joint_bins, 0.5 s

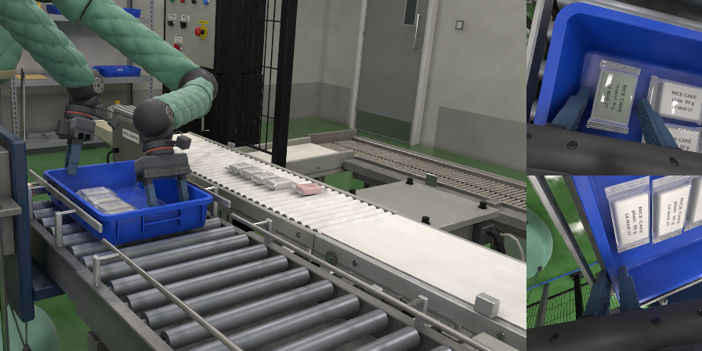R joints 101 -5 -129 110 -100 69 29, 547 141 74, 23 -29 -93, 97 0 24, 12. L joints 40 45 -56 103 37 -73 47, 810 263 36, 44 -2 -90, -3 -100 1, 63. Torso joints 778. Camera 1888 -350 481, -75 60 -28, 61 79 6

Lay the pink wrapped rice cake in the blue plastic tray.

128 128 128 128 128 128 128 0 138 133 132 140 139 113 132 146 128
